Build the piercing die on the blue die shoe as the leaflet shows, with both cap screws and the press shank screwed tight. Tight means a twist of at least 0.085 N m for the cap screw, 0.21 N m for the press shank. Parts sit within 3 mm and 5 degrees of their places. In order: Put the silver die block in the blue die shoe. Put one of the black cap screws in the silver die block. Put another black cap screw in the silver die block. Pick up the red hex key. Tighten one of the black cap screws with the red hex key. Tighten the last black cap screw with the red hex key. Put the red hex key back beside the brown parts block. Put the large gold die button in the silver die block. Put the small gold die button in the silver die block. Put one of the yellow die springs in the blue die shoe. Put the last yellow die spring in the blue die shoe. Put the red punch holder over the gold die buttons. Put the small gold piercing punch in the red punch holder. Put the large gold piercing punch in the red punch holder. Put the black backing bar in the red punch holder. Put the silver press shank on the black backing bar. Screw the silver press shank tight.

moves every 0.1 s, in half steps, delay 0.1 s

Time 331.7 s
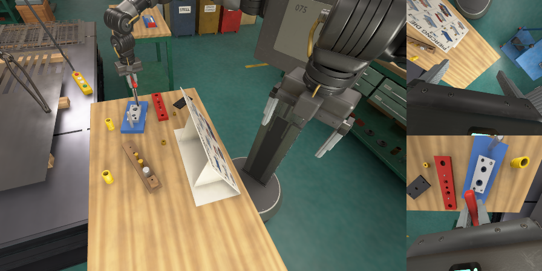C549 R423657461500600500417500444015e461561500 L550580320500600500575500434110e610507309

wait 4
R500502500
hold
R502504500
hold
R502502500
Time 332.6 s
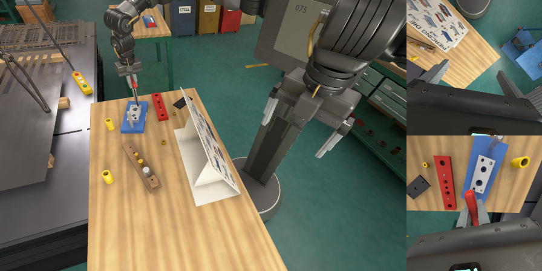C549 R423658461500600500417500444015e461561500 L550580320500600500575500434110e610507309

R500502500
hold
R500504500
hold
R500504500
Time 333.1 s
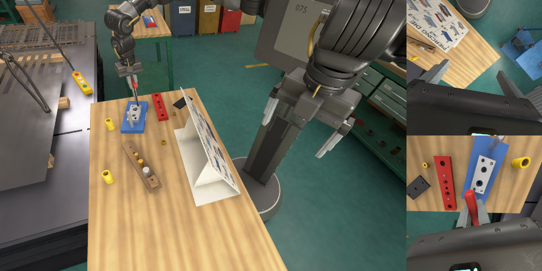C549 R423658461500600500417500444015e461561500 L550580320500600500575500434110e610507309

R500504500
R500506502
hold
R500500500
hold
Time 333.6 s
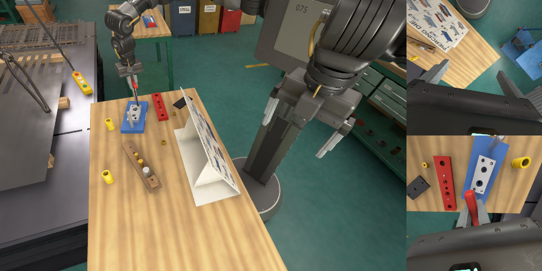C549 R423659461500600500417500444015e461561500 L550580320500600500575500434110e610507309

hold
hold
hold
hold
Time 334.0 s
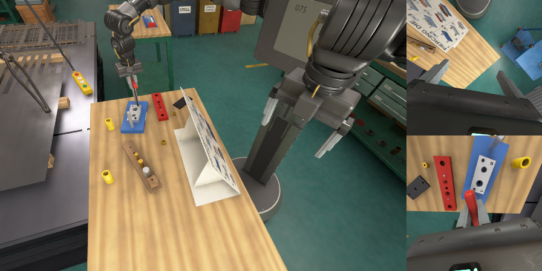C549 R423659461500600500417500444015e461561500 L550580320500600500575500434110e610507309

hold
hold
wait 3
R500500502500504500500
R500502502500528500500
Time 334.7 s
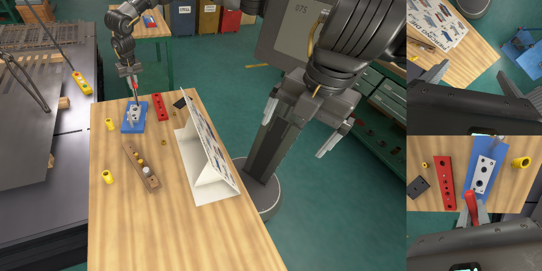C549 R423659461500600500417500444015e461561500 L550580320500600500575500434110e610507309

R500504498502556500500
R500506500502574500500
R500506498502578500500
R500506500500578500500
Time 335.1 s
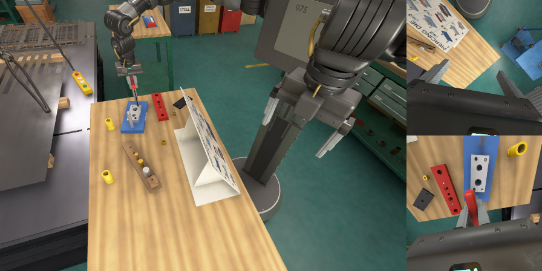C549 R423659461500600501404500471015e460562499 L550580320500600500575500434110e610507309

R500506502500580500500
R500506502500580500500
R500506502500578500500
R500506502500578500500
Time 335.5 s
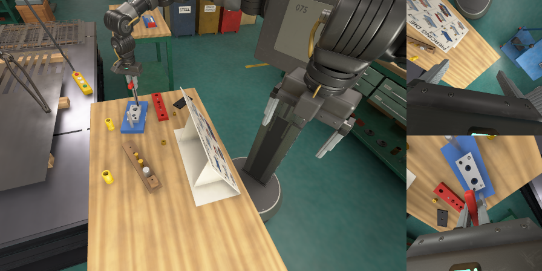C549 R423659461500600500403500523015e461563500 L550580320500600500575500434110e610507309

R500506502500580500500
R500506502500580500500
R500506502500580500500
R500506502500580500500
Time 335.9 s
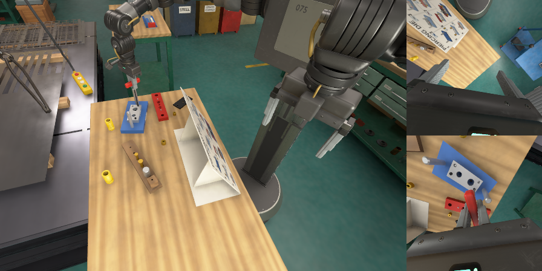C549 R423659461500600500427500568015e461565500 L550580320500600500575500434110e610507309

R500506500502580500500
R500506500502580500500
R500506500502580500500
R500506502500578500500
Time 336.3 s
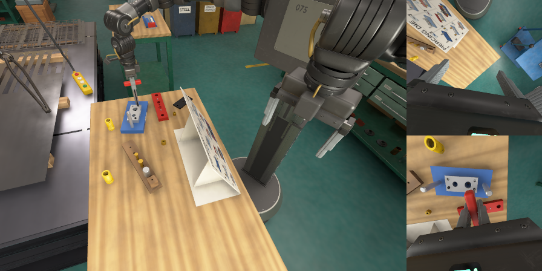C549 R423659461500600500471500596015e461566500 L550580320500600500575500434110e610507309

R500506502500580500500
R500506502500580500500
R500506502500580500500
R500506502500580500500
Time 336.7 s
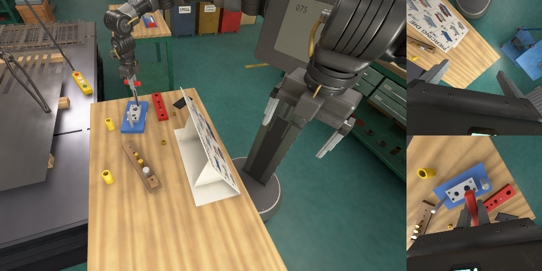C549 R423659461500600500522500597015e462567501 L550580320500600500575500434110e610507309

R500506500502580500500
R500506500502580500500
R500506502500580500500
R500506502500578500500
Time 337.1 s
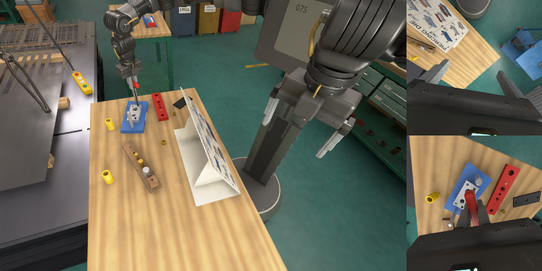C549 R423659461500600501568500573015e462568501 L550580320500600500575500434110e610507309

R500506502500580500500
R498506502500580498500
R500506502500580500500
R500506500502580500500
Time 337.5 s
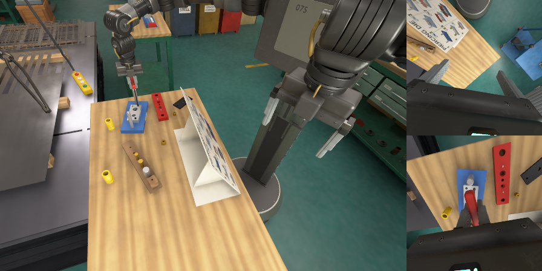C549 R423659461500600500596500529015e462569501 L550580320500600500575500434110e610507309

R500506500502580500500
R500506502500578500500
R500506502500580500500
R500506502500580500500
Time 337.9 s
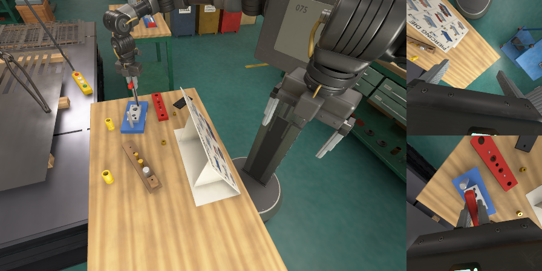C549 R423659461500600501597500477015e462570501 L550580320500600500575500434110e610507309

R500506502500580500500
R500506502500580500500
R500508502500580500500
R498506502500578498500
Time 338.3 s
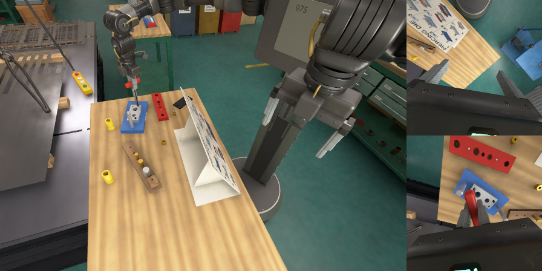C549 R423659461499600500573501431015e462571502 L550580320500600500575500434110e610507309

R500506500502578500500
R500506500502578500500
R500508500502574500500
R500508502500550500500
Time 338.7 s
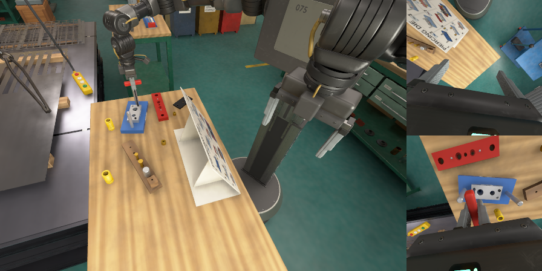C549 R423659461500600501529501404015e463572501 L550580320500600500575500434110e610507309

R500508502500524500500
hold
hold
hold
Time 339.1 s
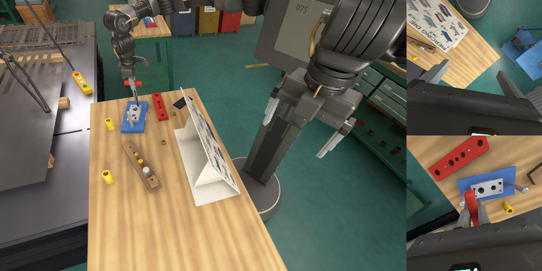C549 R423659461500600500507500400015e463573501 L550580320500600500575500434110e610507309

R500502500
R500496500
R500492500e498486502
R498490500500494498500
R501490504498458500500
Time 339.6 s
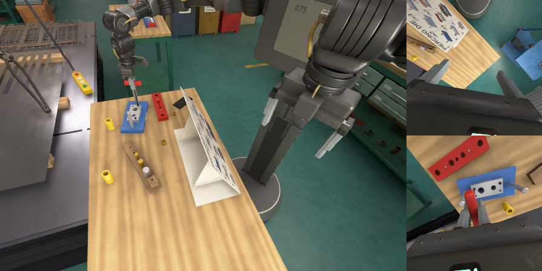C549 R423659461500600501507501400015e463572501 L550580320500600500575500434110e610507309

R500492502498420500500
R504496499500394502500
R500498498500390500500
R500500500500388500500
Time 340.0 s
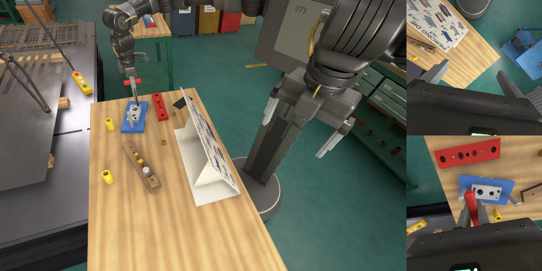C549 R423657461500600500549500413015e462571502 L550580320500600500575500434110e610507309

R500500502500388500500
R502500500500390500500e500488500
R502498500500388500500
R502498498500390500500
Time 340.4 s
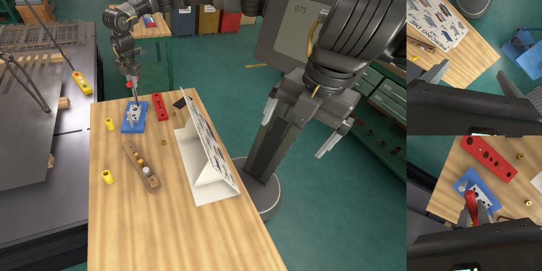C549 R423657461500600500595500469015e462569502 L550580320500600500575500434110e610507309

R500500500500388500500
R500500498500388500500
R500500502498388500500
R500500502498388500500
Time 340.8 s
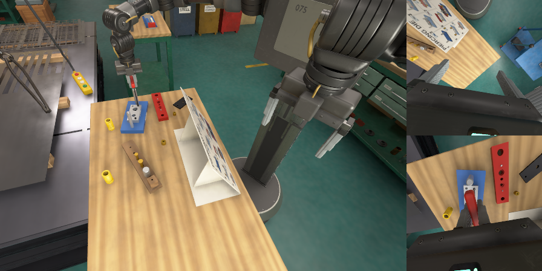C549 R423657461500600500591499541015e462568501 L550580320500600500575500434110e610507309

R500500500500388500500
R500498498500386500500
R500498500500386500500
R500498500500390500500e498488498
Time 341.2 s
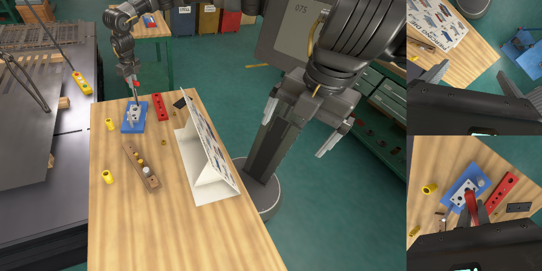C549 R423657461500600500538500592015e462568501 L550580321500600500575500434110e610507309

R500500498500388500500
R502500500498388500500
R502500502498386500500
R500498502498390500500
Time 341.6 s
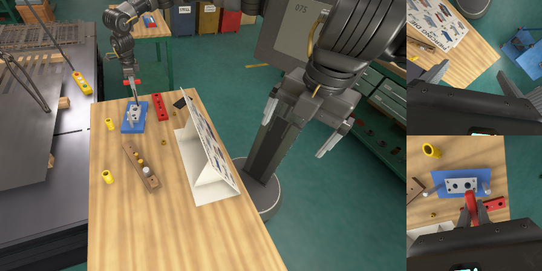C549 R423657461500600500465500594015e461566501 L550580320500600500575500434110e610507309

R500498500500388500500
R500500500500388500500
R500500500500386500500
R502500500500388500500
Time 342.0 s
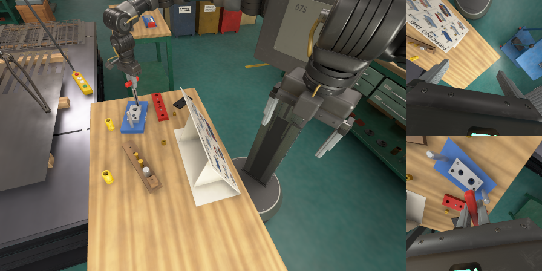C549 R423657461500600500411500545015e461565501 L550580320500600500575500434110e610507309

R502498500500386500500e497488496
R502500500500388500500
R500498500500394500500
R500500500500430500500
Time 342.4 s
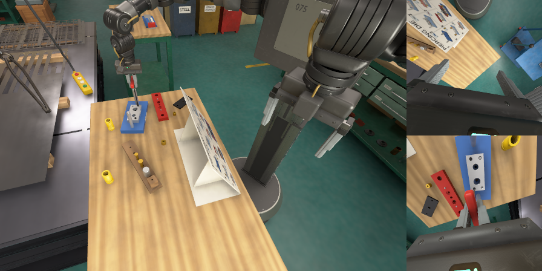C549 R423657461500600500404500473015e461563501 L550580320500600500575500434110e610506309

R500498498500466500500
hold
hold
hold
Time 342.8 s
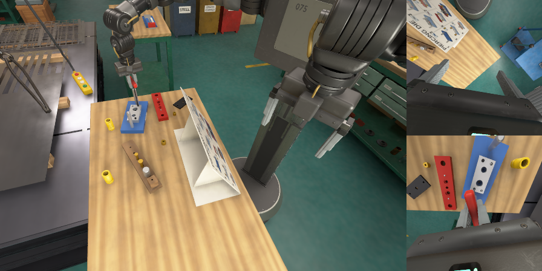C549 R423657461500600500417500444015e461563500 L550580320500600500575500434110e610507309

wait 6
R500500502
R500502502
R500504502
hold
R502502498
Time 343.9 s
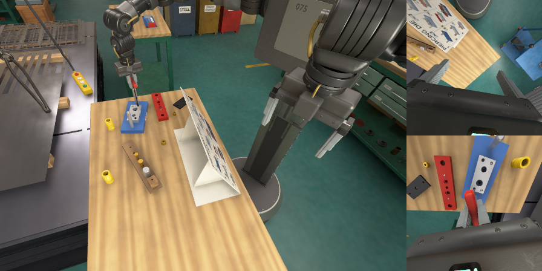C549 R423658461500600500417500444015e461563500 L550580320500600500575500434110e610506309

R502502498
R502504500
R500504500
R500504500
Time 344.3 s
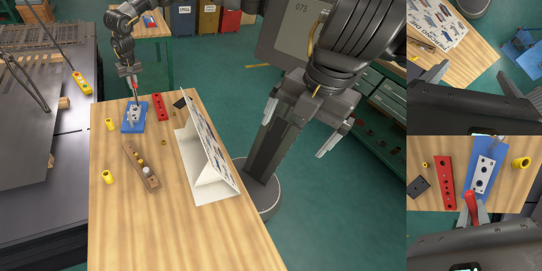C549 R423658461500600501417500444015e461563500 L550580320500600500575500434110e610506309

R500504500
R500504500
R502504500
R502506500
